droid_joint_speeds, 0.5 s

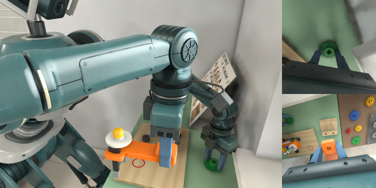R joints 119 46 -105 100 -69 93 -128, 451 -210 977, 0 0 -100, 0 -100 0, 39. L joints 85 5 -105 47 97 -75 86, 589 58 740, 0 0 -100, 70 -72 0, 45. Torso joints 280. Base. Camera 483 -530 1253, -23 88 -42, 97 25 0

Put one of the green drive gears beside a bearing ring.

[0.00, 0.00, 0.00, 0.00, 0.00, 0.00, 0.00, 0.73, 0.03, -0.01, -0.08, 0.00, 0.08, 0.03, 0.01, 0.80, 0.000, 0.000, 0.000, 0.000]
